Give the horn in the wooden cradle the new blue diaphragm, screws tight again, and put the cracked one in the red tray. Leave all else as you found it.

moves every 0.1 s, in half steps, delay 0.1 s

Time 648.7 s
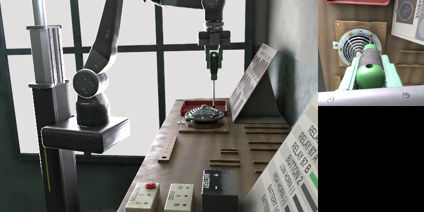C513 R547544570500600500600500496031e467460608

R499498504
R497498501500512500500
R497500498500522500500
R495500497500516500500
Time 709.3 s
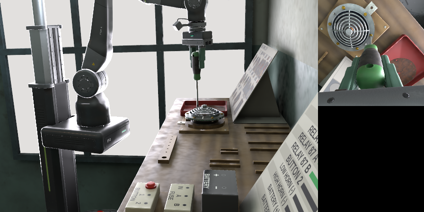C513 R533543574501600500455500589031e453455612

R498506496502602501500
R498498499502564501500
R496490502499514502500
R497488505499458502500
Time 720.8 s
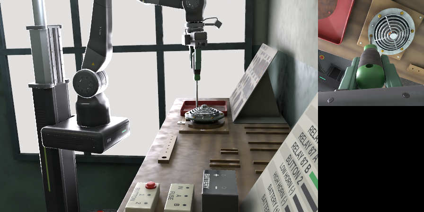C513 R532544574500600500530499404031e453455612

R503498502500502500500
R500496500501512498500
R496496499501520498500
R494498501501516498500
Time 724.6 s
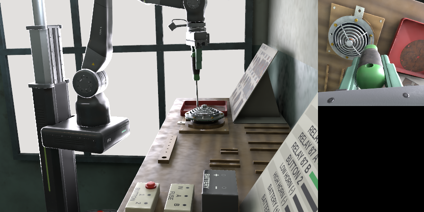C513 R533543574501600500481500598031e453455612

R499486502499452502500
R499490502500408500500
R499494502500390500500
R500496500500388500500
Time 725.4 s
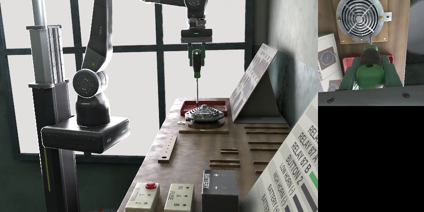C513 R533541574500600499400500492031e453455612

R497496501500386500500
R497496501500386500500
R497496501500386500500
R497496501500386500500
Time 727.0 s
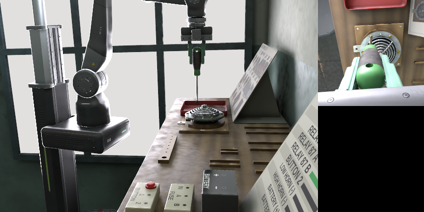C513 R532539575500600500599500487031e452455612

R497506498500528500500
R496516495500550500500
R498516496500534500500
R498510499
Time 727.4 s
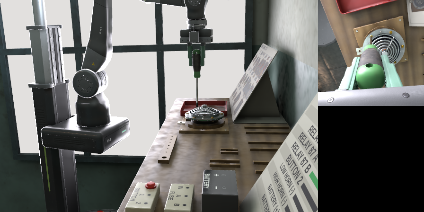C513 R532542574500600500593500464031e453455612

R498508499
R497508501
R497504501
hold
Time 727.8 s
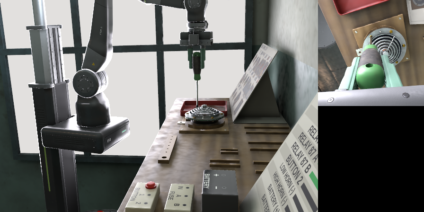C513 R532544574500600500593500464031e453455612

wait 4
R498500499
R497500498
R496500495
R496500495
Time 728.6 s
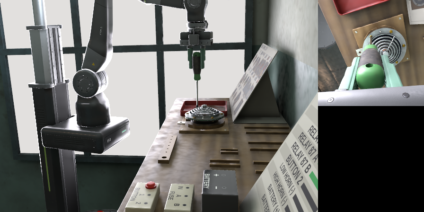C513 R532544574500600500593500464031e453455612

R496500495
R498500499498494499500
R499498502497490501500
R501498503497492501500
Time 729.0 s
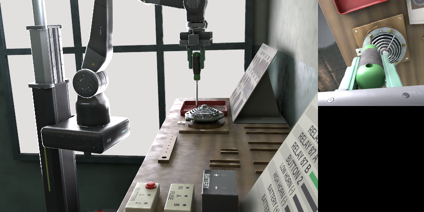C513 R532544573501600501594500467031e453455612

R501500506
R501500506
R499500504503502499500
R499500502503512499500
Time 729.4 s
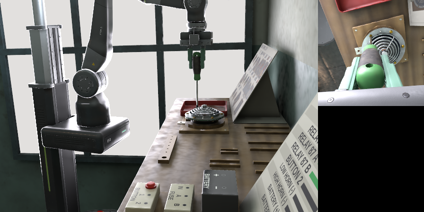C513 R532544574500600499595500469031e453455612

R496500499501522498500
R496500499501516498500
R497498498
R498498496
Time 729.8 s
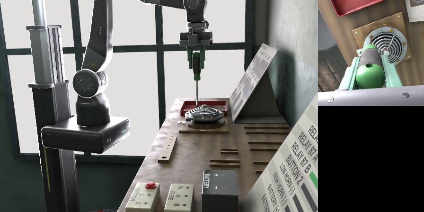C513 R532544574501600500591499459031e453455612

R498498496
R498500499499494502500
R501502503497490501500
R499502504497492501500
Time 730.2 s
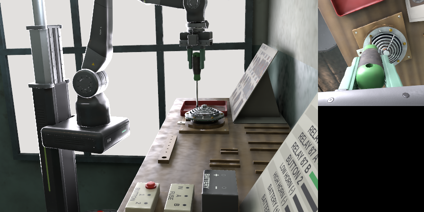C513 R532544573500600501592500461031e453455611

hold
hold
hold
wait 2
R499502502500506500500
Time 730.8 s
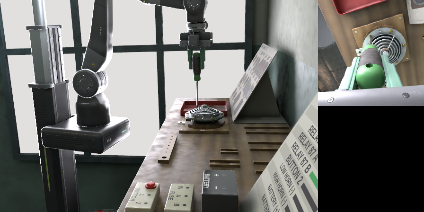C513 R532544574500600500593500464031e453455612

R499504502500538500500
R498504503500570500500
R498506503500586500500
R499506502500590500500
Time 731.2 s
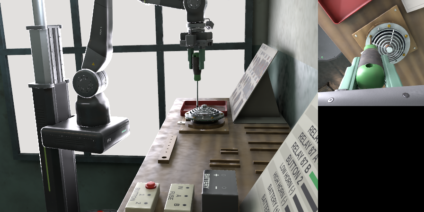C513 R532544574500600499569499427031e453455612

R499506502503590499500
R500506500503584499500
R499506502501552498500
R499506502500520500500
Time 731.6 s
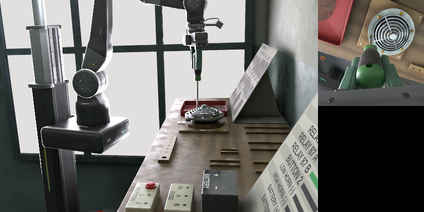C513 R532544574500600499522499402031e453455612

hold
hold
R500502500502490501500
R500500500502478501500
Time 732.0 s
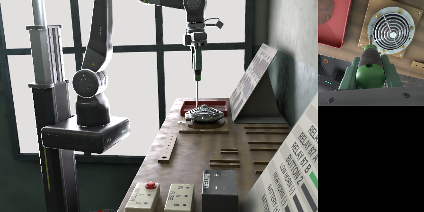C513 R532544574500600499523499403031e453455612

R497496501501486498500
R497494501501500498500
R499490502500500500500
R500490500500496500500
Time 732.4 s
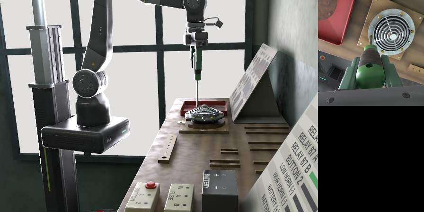C513 R532543574500600500529500404031e453455612

R498494499500496500500
hold
R499498502
hold
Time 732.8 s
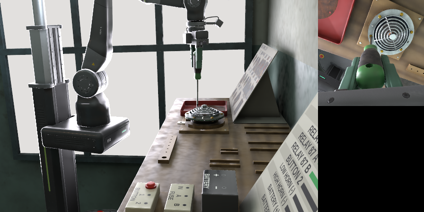C513 R532543574500600500531500405031e453455612

hold
hold
R497478501
R497460501
R489454502
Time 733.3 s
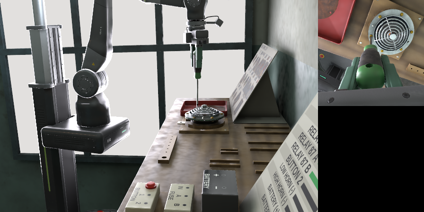C513 R532539574500600500531500405031e452455612

R481456504
R477464506
R477476506
R485488504
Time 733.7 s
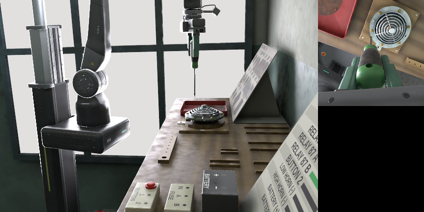C513 R528531575500600500531500405031e446453614

R494496501
hold
hold
hold
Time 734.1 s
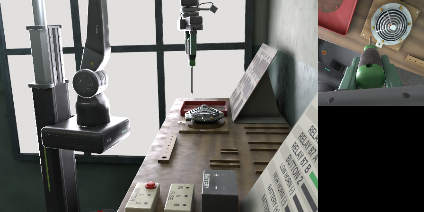C513 R527530575500600500531500405031e446453614

hold
B501497500
B502490500
B505479500
B508468500
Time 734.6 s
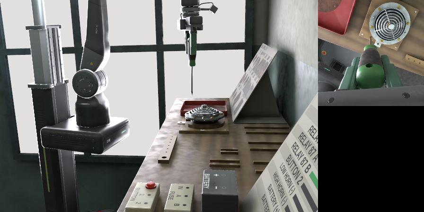C513 R527530571500600499531499405031e445453609

B510458500
B512450500
B513444500
B514440500
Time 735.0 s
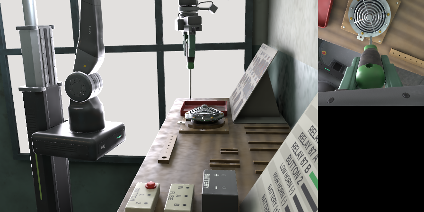C513 R523530549500600500531500405031e441453587

B515438501
B515437501
B514439500
B513443500
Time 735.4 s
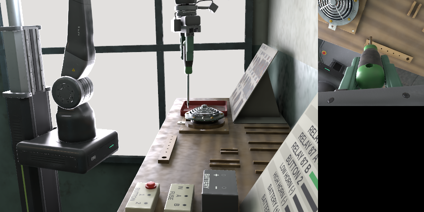C513 R519530521500600500531500405031e437453559

B512449500
B511457500
B509466500
B506475500
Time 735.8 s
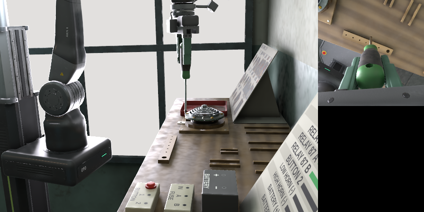C513 R516530500500600500531500405031e434453539

B503486500
hold
hold
hold
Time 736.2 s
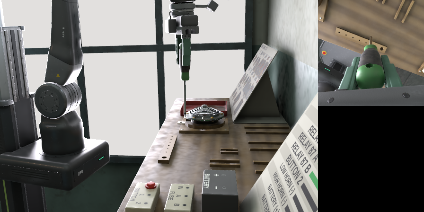C513 R515530498500600500531500405031e433453536

hold
hold
hold
hold
R497492501
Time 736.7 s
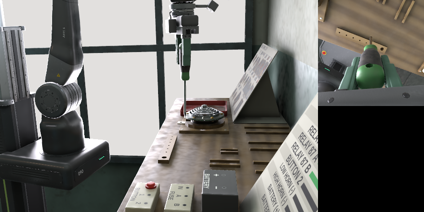C513 R515530497500600500531500405031e433453536

R498486496503502499500
R500498478519518504500
R501518457538536509500
R501536435550546513500
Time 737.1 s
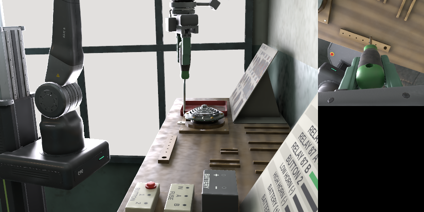C513 R515531493498599515517515403031e439455531

R500544427555552512500
R495552426555556512500
R491556428554558510500
R482554434552560509500
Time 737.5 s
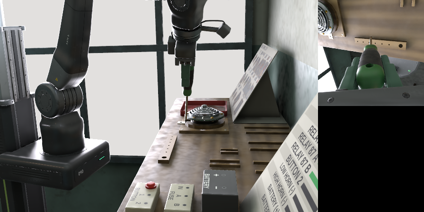C513 R515542476504584554475554419031e453464510

R476552440550560508500
R473550447550560508500
R473550455550562508500
R473550465549562507500
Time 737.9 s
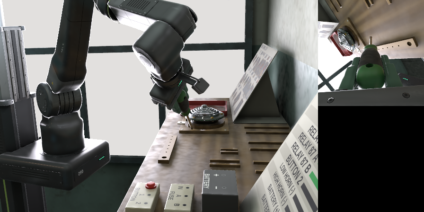C513 R510554463531558575442574466031e452472490

R472548473547562506500
R472548478547562506500
R472548478548562504500
R474548482548564504500
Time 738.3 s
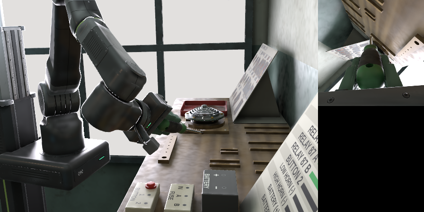C513 R504565457565532569437573525031e444477478

R477544487548564504500
R480542494548564501500
R481542496546564500500
R484540501546562500500
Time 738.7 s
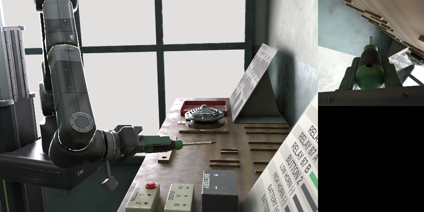C513 R499576455592513537462553576031e436481470

R488538506546562500500
R494536513543558498500
R497532518534550497500
R500528517521532498500
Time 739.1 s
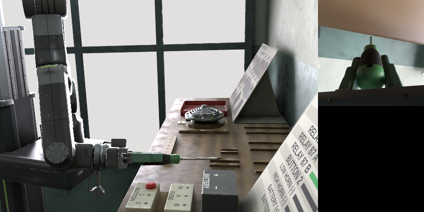C513 R498584457600507497501525597031e434486464

R501526513510514500500
R501528506503504499500
R499526502500502500517
R499516502500500500500
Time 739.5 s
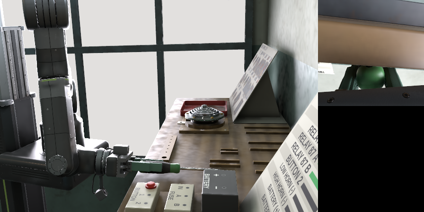C513 R498590458599507490509520598031e435492459

hold
hold
hold
hold
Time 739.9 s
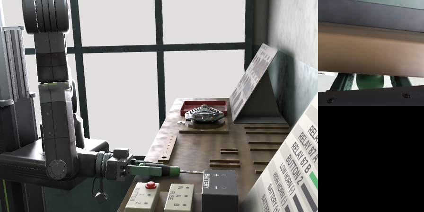C513 R498591458599507490508520598048e436493459

hold
hold
R502500504
hold
hold
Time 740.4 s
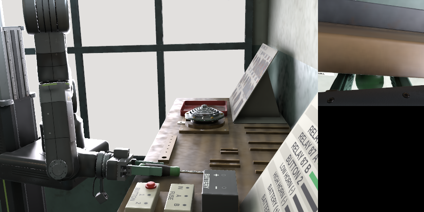C513 R498591458599507490508520598048e436493459

hold
R498484503
R495470504
R493462503
R493462503503496499500
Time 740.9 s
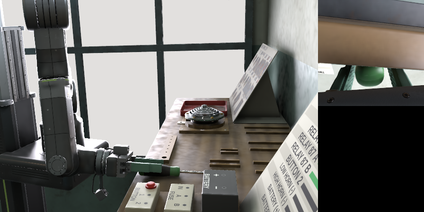C513 R498587458599507490508520598048e434488463

R490462510517474504500
R487462515534452511500
R485464519541440521500
R481464521543436532500
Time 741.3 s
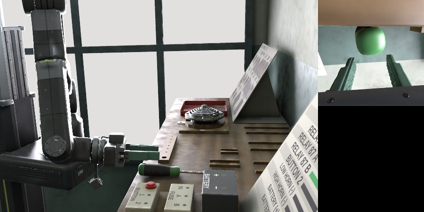C513 R495579460598512517483502599048e432479472

R479468520540438545500
R476474517535442556500
R478482514525448566500
R480488511515454573500
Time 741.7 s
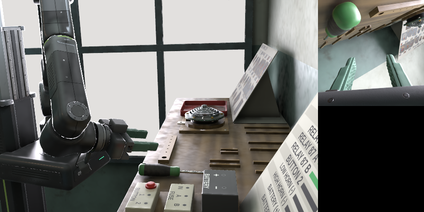C513 R490573464571532562449462578048e438474479

R482496509502464577500
R484504506491470579500
R490508500481478580500
R496510495470486579500
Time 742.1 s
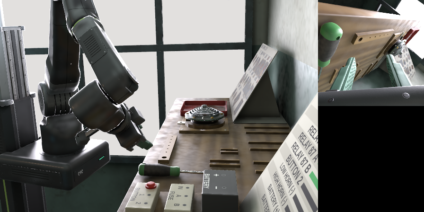C513 R486572465525562575462435566048e448473487

R503512492458494575500
R512512489448500568500
R522512486437506559500
R531510483433510548500
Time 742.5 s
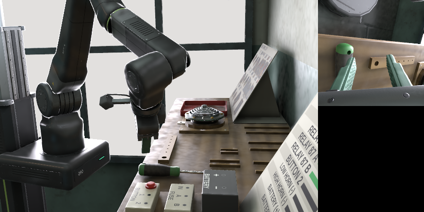C513 R488575462482585549494449586048e458471499

R536510483437512534500
R535512488449510521500
R521514495470506511500
R506512499
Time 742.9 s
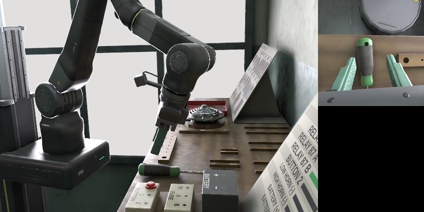C513 R496577458464592514510489599048e465471506

R500508500
hold
hold
hold
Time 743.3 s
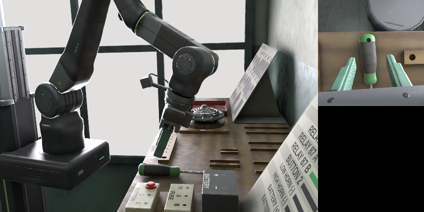C513 R496579458463592512510491599048e465471506

R496520502498500499500
R494542501498502499500
R494546501
R497540501
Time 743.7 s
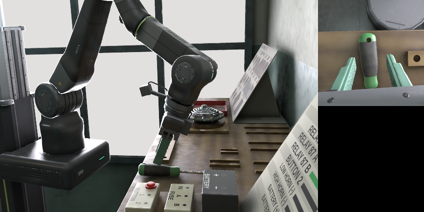C513 R495586458464592512511491599048e468474504

R499536502
R499532502500500500477
R499520502
hold
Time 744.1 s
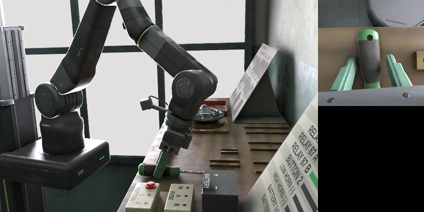C513 R495593458464592512511491599048e471477502

hold
hold
hold
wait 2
R496468502500500500490
